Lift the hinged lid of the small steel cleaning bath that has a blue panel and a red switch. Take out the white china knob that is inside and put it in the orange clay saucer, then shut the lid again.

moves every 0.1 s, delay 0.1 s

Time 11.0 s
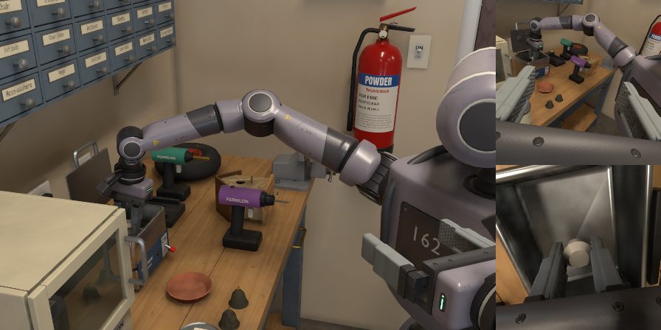C523 R429651512486599504405485528030e507585522 L545576377465506594594503534094e599635318

R530467482
R539483475500500499500
R544498472
R545508470
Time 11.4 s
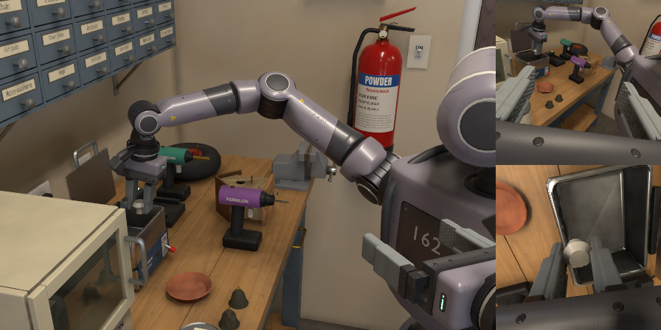C523 R438637507486599504405485528030e516577528 L545576377465506594594503534094e599635318

R544517471
R540527473
R533537479
R524545484
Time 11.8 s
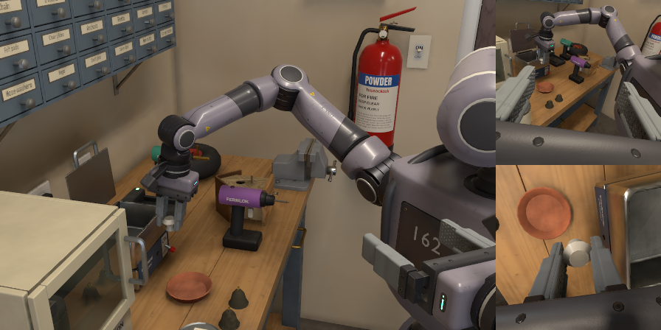C523 R458643493486599504405485528030e522575535 L545576377465506594594503534094e599635318

R516549489
R509549494e488515497
R504541497
R501528499
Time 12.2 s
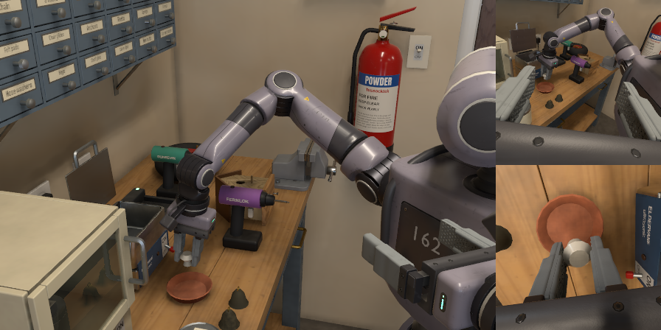C523 R466663489487599505405486528030e519579534 L545576377465506594594503534094e599635318

R500516500
R500507500
hold
hold
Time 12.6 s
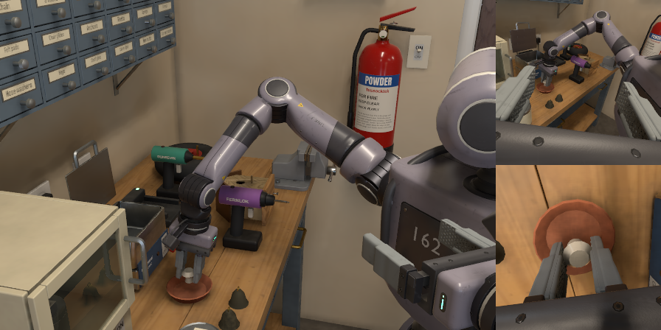C523 R466671488487599504405486528030e516582533 L545576377465506594594503535094e599635318

hold
R500508500
R499516500
R499517500
R499513500
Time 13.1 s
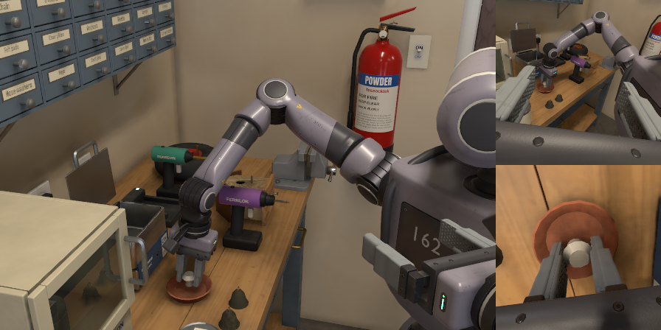C523 R466674488487599504405486528030e515583532 L545576377465506594594503535094e599635318

hold
R500502500
hold
hold
R500500500500500500513
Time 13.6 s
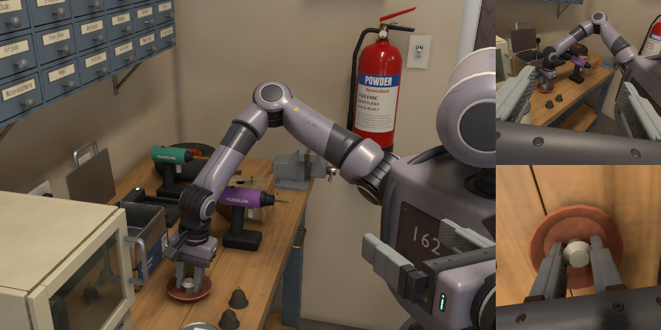C523 R466678488486599504405486528030e514584531 L545576377465506594594503534094e599635318

hold
hold
hold
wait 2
R501494500
